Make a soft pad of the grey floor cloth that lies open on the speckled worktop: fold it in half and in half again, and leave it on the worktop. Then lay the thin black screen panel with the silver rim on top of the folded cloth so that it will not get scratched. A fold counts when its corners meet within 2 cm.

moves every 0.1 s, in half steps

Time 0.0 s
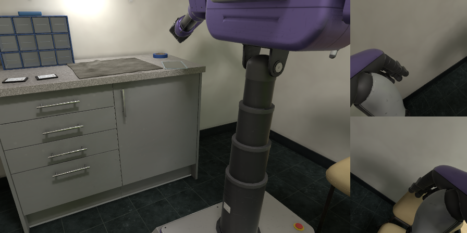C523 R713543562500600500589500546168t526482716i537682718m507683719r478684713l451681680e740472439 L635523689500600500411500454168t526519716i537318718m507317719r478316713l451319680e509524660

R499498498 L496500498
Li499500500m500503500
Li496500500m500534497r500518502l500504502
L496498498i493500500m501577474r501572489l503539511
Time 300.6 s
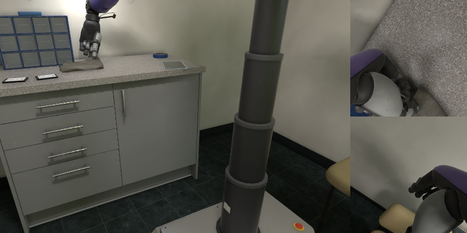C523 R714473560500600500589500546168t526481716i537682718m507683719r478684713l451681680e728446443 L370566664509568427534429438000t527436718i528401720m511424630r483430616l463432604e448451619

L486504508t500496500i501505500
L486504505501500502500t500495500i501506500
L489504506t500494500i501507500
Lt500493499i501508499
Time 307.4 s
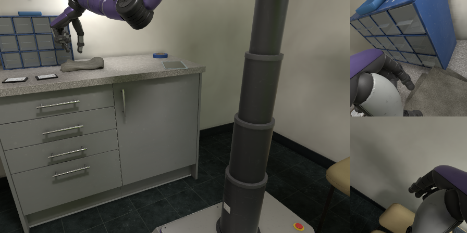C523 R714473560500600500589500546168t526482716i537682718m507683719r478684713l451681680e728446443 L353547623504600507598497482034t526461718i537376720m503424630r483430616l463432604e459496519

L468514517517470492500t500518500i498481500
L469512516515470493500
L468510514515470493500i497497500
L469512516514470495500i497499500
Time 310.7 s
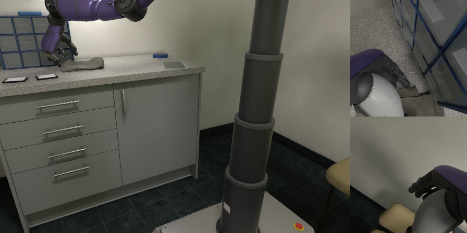C523 R714473560500600500589500546168t526482716i537682718m507683719r478684713l451681680e728446443 L335563639529576558576445534062t526479718i526357720m505425628r482430616l462432604e447489555

L488494497511498471500m503499502e461452505
L486492495510498474500i498504500e463454508
L485490497508498478500m502498502e468456505
L482488496505498484500t500496500i501506500e476462506
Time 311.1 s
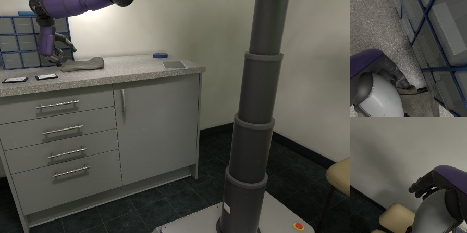C523 R714473560500600500589500546168t526482716i537682718m507683719r478684713l451681680e728447443 L335561640544562565563427527061t526479718i524358719m508425629r483429616l463432604e435472559

L486488498501498492500t500495500i502506500m501499501
L492492499t500495500i502504500m501499501
L500496503494498505500t501494500i502507500m501499499r500500498l501500499
L506498508493500508500t500498500i501504500m501499501r500500499l501500500
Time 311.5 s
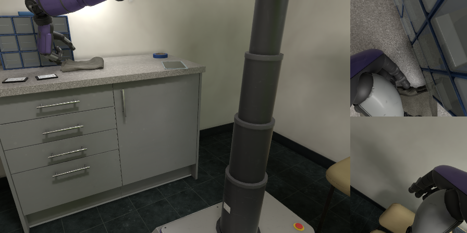C523 R714473560500600500589500546168t526482716i537682718m507683719r478684713l451681680e728446443 L335559639546560566560425528055t526474718i526362719m510424630r483429616l463432604e433470559

L510500510496502508500t500496500i500505500m501500500
L513500510499502508500t501488499i501512499m501500496r500499496l500499496
L513502507499502506500t500499500i500502500m500500501r500500501l500500501
L515504509501502504500t500491499i500510499m500500498r500500498l500500499
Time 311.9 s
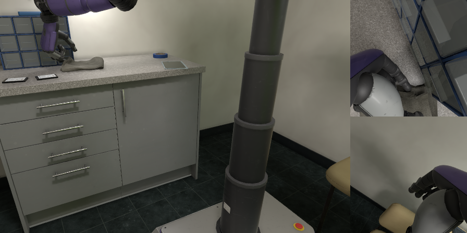C523 R714473560500600500589500546168t526481716i537682718m507683719r478684713l451681680e728446443 L338558641540567563565431532041t527465717i527373719m511424627r483429613l463431602e440480554

L513506510502502503500t499501500i499498500m500500503r500500503l500500503
L509506508501502502500t500495500i500505500m500500499r500500499l501500500
L504504502t500502501i500497501m500500502r500500502l501500501
hold
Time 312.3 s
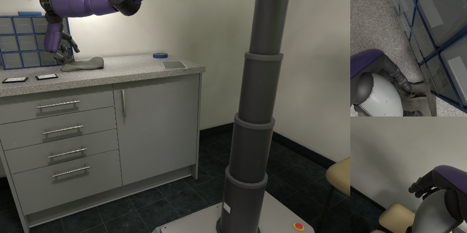C523 R714473560500600500589500546168t526482716i537682718m507683719r478684713l451681680e728446443 L341559643538569562568434532037t527463717i527374719m511424628r483429615l463432603e443484552

Li499497500l500500501
Lt500501500
hold
hold
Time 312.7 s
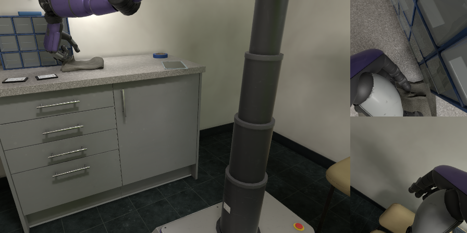C523 R714473560500600500589500546168t526482716i537682718m507683719r478684713l451681680e728446443 L341559643539568562567433531041t526465718i526371720m511424629r483429616l463432604e443484552

L494502499
hold
hold
L494500499
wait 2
L495502504497500510500t500494500i500505500
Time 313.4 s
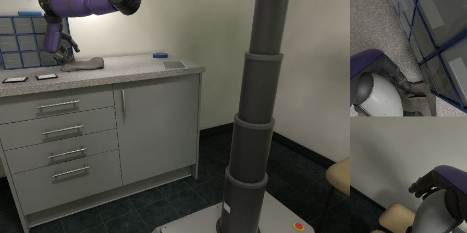C523 R714473560500600500589500546168t526482716i537682718m507683719r478684713l451681680e728446443 L341559643538569562568434531041t526465718i526371720m511424629r483429616l463432604e442483553

L496500508496500518500
L501498512496500521500i500505500
L504498512496500521500t500495500r500500499
L503498513498500520500t500499500i500503500r499500500
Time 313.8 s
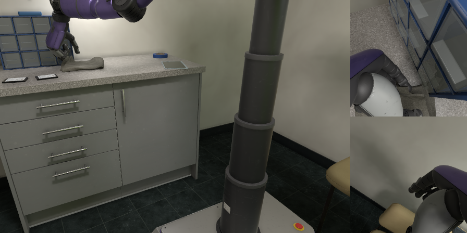C523 R714473560500600500589500546168t526482716i537682718m507683719r478684713l451681680e728446443 L341559645525577558578448535031t526457718i527376720m511424629r483429615l463432604e449491548

L503500513496500518500
L503498513496500518500t500502500
L505498514499502518500
L505498514499502518500
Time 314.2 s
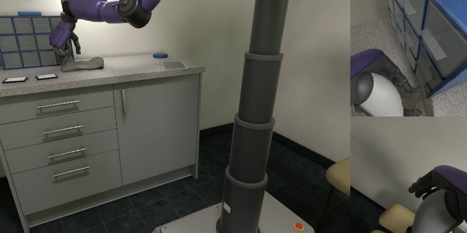C523 R714473560500600500589500546168t526482716i537682718m507683719r478684713l451681680e728446443 L341558647513582555585462536032t526458718i527377720m511424629r482430616l462432604e455497545

L507498515496500518500
L507504515496500518500
L507508515498502517500
L505506509500502510500
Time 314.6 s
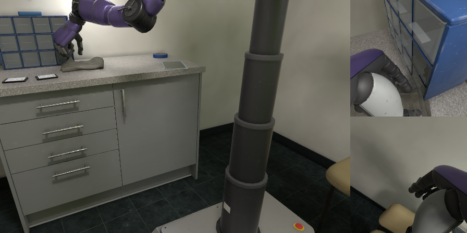C523 R714473560500600500589500546168t526481716i537682718m507683719r478684713l451681680e728446443 L342559650501585552590476537032t526459718i527377720m511424629r482430616l462432604e460502543

hold
L498502497502500499500
hold
L497502500
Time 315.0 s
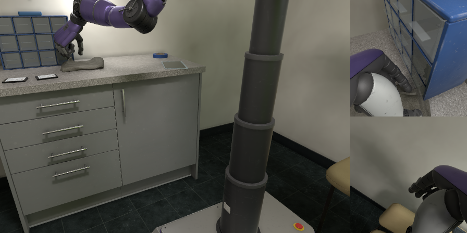C523 R714473560500600500589500546168t526482716i537682718m507683719r478684713l451681680e728446443 L342559650501585553590476537032t526459718i527377720m511424629r482430616l462432604e461502542

hold
hold
L499504498
L499510498t500499500
L497512500t500495499i500505499m500499499r500500499l501500499
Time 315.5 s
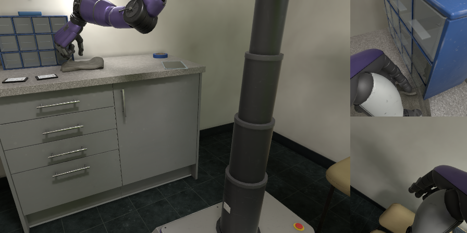C523 R714473560500600500589500546168t526482716i537682718m507683719r478684713l451681680e728446443 L342560650501585553590476537032t526459718i527377720m511424629r482430616l462432604e461503543

L496512498t500496500i500504500m500499501r501500500l501500500
L495512496t500494499i500506499m500499500r500500499l501500499
L496512495t501486497i501514497m500500495r500500495l500499496
L498508497500500503500t500497500i499504500m500500501r500500501l500500501
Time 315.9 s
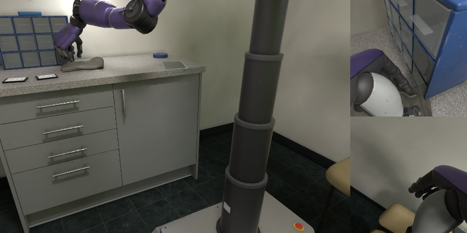C523 R714473560500600500589500546168t526482716i537682718m507683719r478684713l451681680e728446443 L342562650501585553590476537015t527447716i528388718m511424626r483430613l463431602e462503543

L499508498r500500502l500500502
L499506498498500504500t499503502i499498502
L496504498498500504500t500499501i500504500
L496504498498500504500t500496501i500505500
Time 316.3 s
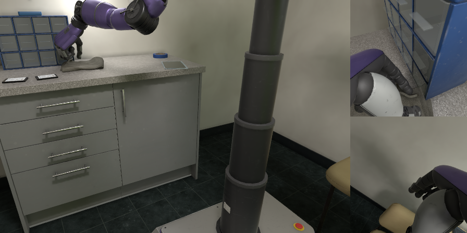C523 R714473560500600500589500546168t526482716i537682718m507683719r478684713l451681680e728446443 L342563649498586552591479537017t527449718i527388720m511424630r483430616l462431605e463504542

L494504499498500504500t500495500i500506500
L493502498t500495500i500505500
L493502498500500503500t500494498i500506498m500500499r500500499l501500499
L493502498499500506500t501483495i502516495m500500495r500500495l501500496
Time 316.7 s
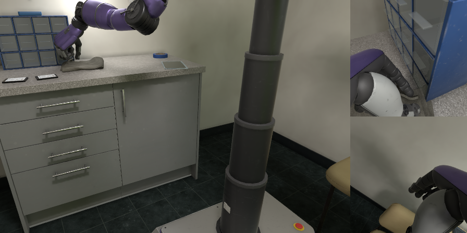C523 R714473560500600500589500546168t526482716i537682718m507683719r478684713l451681680e728446443 L340564649496586551591482537006t527442717i527395718m511424629r483429615l463431604e463504542

L493504498t499497500i500503500m499500500r500501500l501500500
L492504496t499502502i499498502r500500502
L492502496t499505503i499496503m500500503r500500503
L492500496t500498501i500502501
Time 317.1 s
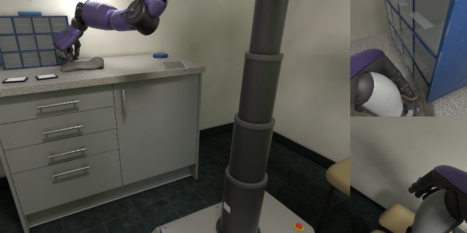C523 R714473560500600500589500546168t526482716i537682718m507683719r478684713l451681680e728446443 L339564649495586551591483537004t526440718i527397720m511424630r483430616l463431604e463504542

L492502496t500495500i500505500
L493502498t500494500i501506500
L494502499t500495500i501505500
Lt500495500i501506500
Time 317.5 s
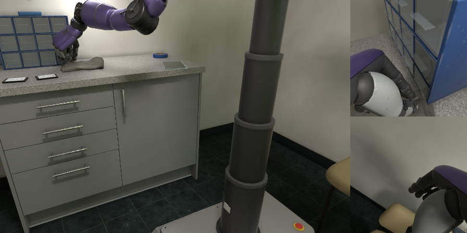C523 R714473560500600500589500546168t526482716i537682718m507683719r478684713l451681680e728446443 L338564648495586551591483537000t526433718i528403720m511424630r483430616l463431604e463504542

Lt500495500i501506500
Lt500494499i501507499
Lt500492499
Lt501484495i502516495m500500498r500500498l500500498
Lt503472490i505529489m500501494r500500495l500500495
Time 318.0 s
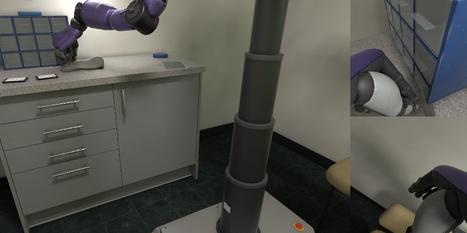C523 R714473560500600500589500546168t526482716i537682718m507683719r478684713l451681680e728446443 L338564648495586551591484537000t526433719i528405721m511424629r483430615l463431604e463504542

Lt504461484i507540483r500500495l501499495
L496500498m500500494r500500495l502499496
Lm500500494r500499495l501499496
Lm500500494r500499495l501499496
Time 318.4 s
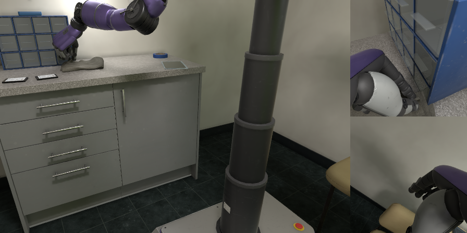C523 R714473560500600500589500546168t526482716i537682718m507683719r478684713l451681680e728446443 L338564648495586551591484537000t526432719i529406721m511424621r483430609l463430598e463504542

Lm500500495r500499495l500499496
Lm500500495r499499495l500499496
Lm500500495r499499495l500499496
Lm500499495r499499495l500499496
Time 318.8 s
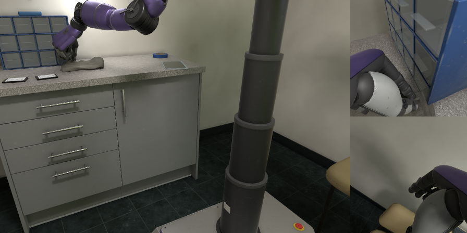C523 R714473560500600500589500546168t526482716i537682718m507683719r478684713l451681680e728446443 L338564648495586551591484537000t526432719i529406721m511424614r483429602l462429592e463504542

Lr500498497l500499497
Lm500498498r500498498l500498498
Lm500498498r500497498l500499499
hold
Lr499498499
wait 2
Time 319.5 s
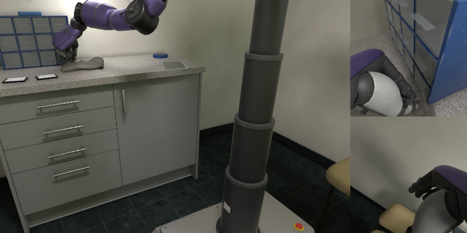C523 R714473560500600500589500546168t526482716i537682718m507683719r478684713l451681680e728446443 L338564648495586551591484537000t526432719i529406721m511421610r482425598l461427589e463504542

hold
hold
hold
hold
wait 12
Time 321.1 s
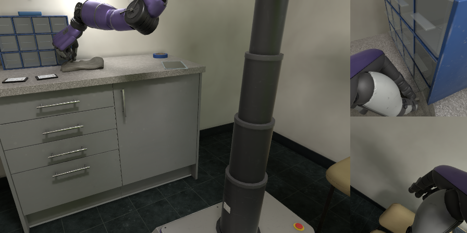C523 R714473560500600500589500546168t526482716i537682718m507683719r478684713l451681680e728446443 L338564648495586551591484537000t525431718i529406721m511421610r482425598l461427589e463504542

hold
hold
hold
hold
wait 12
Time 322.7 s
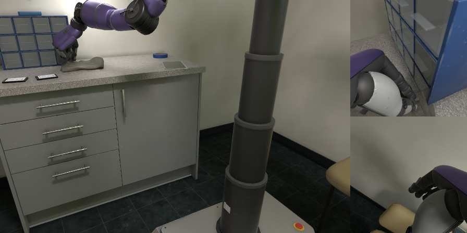C523 R714473560500600500589500546168t526482716i537682718m507683719r478684713l451681680e728446443 L338564648495586551591484537000t524431718i529406721m511421610r482425598l461427589e463504542

hold
hold
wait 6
Le523518513
Le537530532
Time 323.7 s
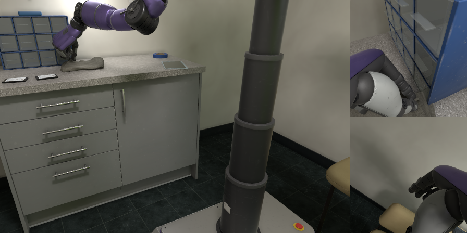C523 R714473560500600500589500546168t526482716i537682718m507683719r478684713l451681680e728446443 L338564648495586551591483537000t524431718i529406721m511421610r482425598l461427589e464504543

L498502501e546534543
R497498500 Le550534548
Le550532552
Le552530554
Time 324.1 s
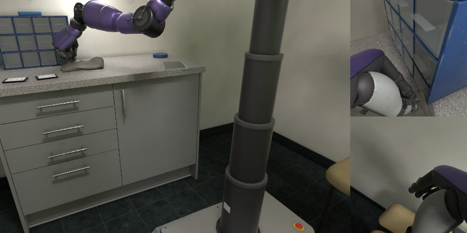C523 R714473560500600500589500546168t526482716i537682718m507683719r478684713l451681680e728446443 L338564648496586551592483536000t524431718i529406721m511421610r482425598l461427589e470509553

Le551528556
Le551526559
Le551522562
Le552518564
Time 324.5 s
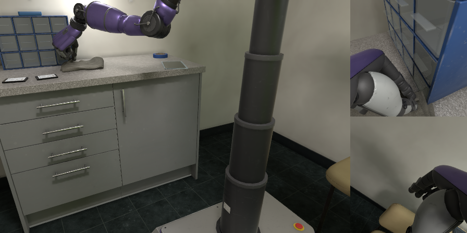C523 R714473560500600500589500546168t526482716i537682718m507683719r478684713l451681680e728446443 L338564648496586552592483536000t524431718i529406721m511421609r482425598l461427589e477512564

Le550516565
Le550512568
Le548510569
Le548506569
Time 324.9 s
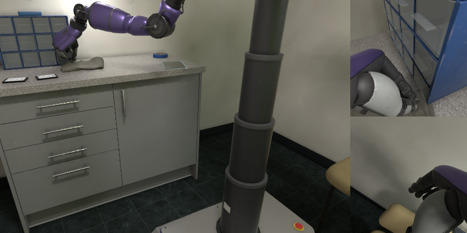C523 R714473560500600500589500546168t526482716i537682718m507683719r478684713l451681680e728446443 L338564648496585552592483536000t523431718i529406721m511421609r482425598l461427589e483513577

Le548502572
Le546498573
Le546494573
Le544490573
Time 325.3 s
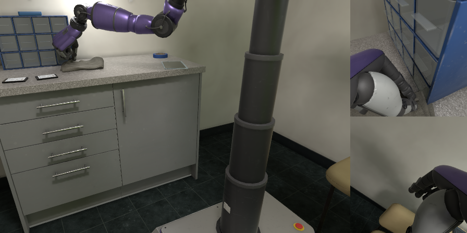C523 R714473560500600500589500546168t526482716i537682718m507683719r478684713l451681680e728447443 L338564648496585552592483536000t523431718i530407721m511421609r482425598l461427589e487511590

Le543490568
L498496497497498502500
L504482495495502504500e535514506
L509462493495508506500e531528468
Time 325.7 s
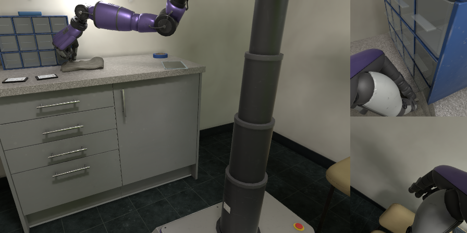C523 R714473561500600500589500546168t526482716i537682718m507683719r478684713l451681680e728447443 L339563648494586551592485536000t523431718i530407721m511421609r482425598l461427589e490510596

L517448487494514512500e527540431
L525448483495522514500e522546397
L531454481495528514500e522540394
L531462478497530512500e527534414
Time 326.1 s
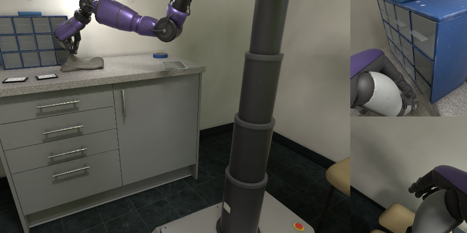C523 R714473560500600500589500546168t526482716i537682718m507683719r478684713l451681680e728446443 L343553645490588546596497527000t523431718i530407721m511421609r482425598l461427589e492517577

L532466480499530511500
L534472479497530512500
L536476477498530514500
L537484476498530514500
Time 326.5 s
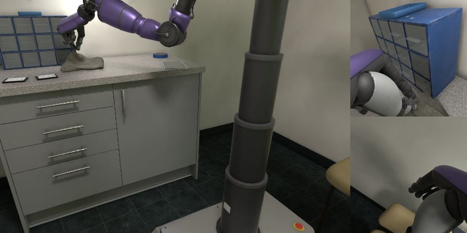C523 R714473561500600500589500546168t526482716i537682718m507683719r478684713l451681680e728446443 L352545639488590542599512504000t523430718i530407721m511421609r482425598l461427589e497522561

L536488477497528512500
L536492477495528514500
L537496479498528514500
L538500478498528514500
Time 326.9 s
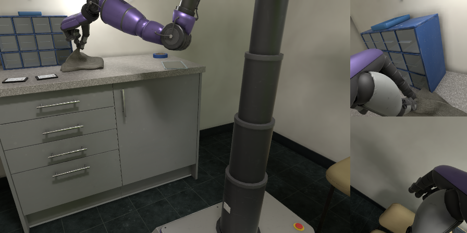C523 R714473561500600500589500546168t526482716i537682718m507683719r478684713l451681680e728446443 L361543635484591539596524483000t522430718i530407721m511421609r482425598l461427589e502525544

L539504475497528512500e538506422
L539510475495528514500e547506443
L537516476495528514500e554508458
L538518478495528514500e554508466
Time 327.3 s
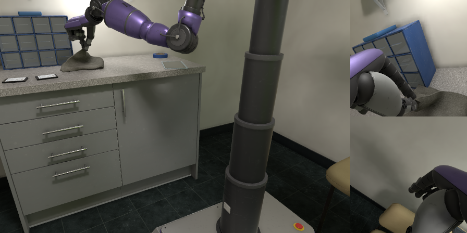C523 R714473560500600500589500546168t526481716i537682718m507683719r478684713l451681680e728446443 L368544630481590538588533465000t522430718i530408720m511421609r482425598l461427589e509525530

L537520479495528514500e551508468
L534524479495526514500e550506469
L534530479495526514500e548504470
L532534480495526514500e546502472
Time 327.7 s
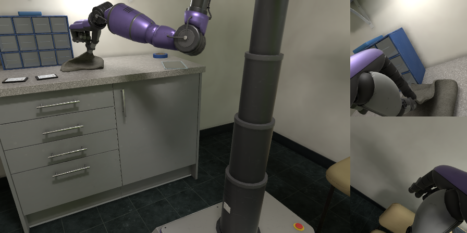C523 R714473560500600500589500546168t526482716i537682718m507683719r478684713l451681680e728446443 L378549625476590537571542444000t521429717i530409720m511421609r482425598l461427589e517526522

L531536481495526514500e543502477
L531534481494526512500e539502482
L524530482496522511500e539504495
L516522488498516507500e533506507
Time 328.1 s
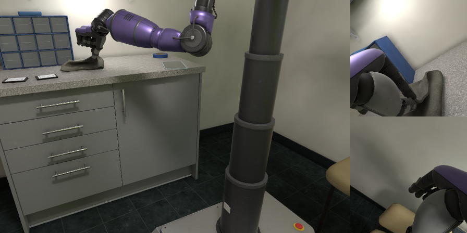C523 R714473560500600500589500546168t526482716i537682718m507683719r478684713l451681680e728446443 L384556622471588538554547431000t521429717i530410720m511421609r482425598l461427589e523526517

L508514494e525506509
Le516504508
L496502498500502497500
hold
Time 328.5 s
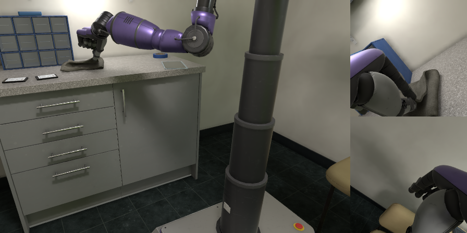C523 R714473560500600500589500546168t526482716i537682718m507683719r478684713l451681680e728446443 L385557621472588538551548429000t521429717i530410720m511421609r482425598l461427589e523526518

hold
L500500500499500498500
hold
L500506497e528508514
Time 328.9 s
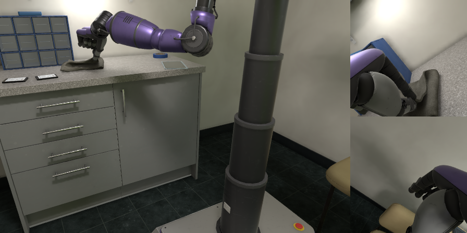C523 R714473560500600500589500546168t526482716i537682718m507683719r478684713l451681680e728446443 L386557621473588538552547428000t521429717i530410720m511421609r482425598l461427589e523526518

L502514493e536510520
L505518491e541510524
L507518492e541510524
L504514495t508473489i504527488m500501503r500500502l501501502e535508519
